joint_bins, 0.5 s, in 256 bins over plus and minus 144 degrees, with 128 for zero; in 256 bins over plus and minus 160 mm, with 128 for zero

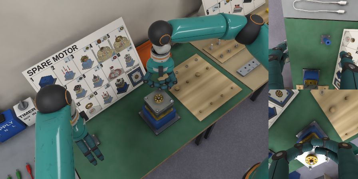R joints 121 53 -66 84 103 -100 -159, 551 -92 129, -5 9 -99, -77 -64 -2, 0, tips 0 -9 130, 12 3 129, -12 10 131. L joints 132 64 -82 73 -73 101 25, 596 225 172, -1 0 -100, 97 -25 -1, 126, tips 0 76 146, 12 -74 147, -12 -74 147. Torso joints 356. Base. Camera 277 262 778, 44 -36 -82, -75 -65 -11

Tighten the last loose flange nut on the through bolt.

130 129 124 129 130 130 172 0 128 129 128 128 127 127 128 128 128 128 128 128 128 128 128 128 254 128 128 128 128 128 128 128 128 128 127 128 128 128
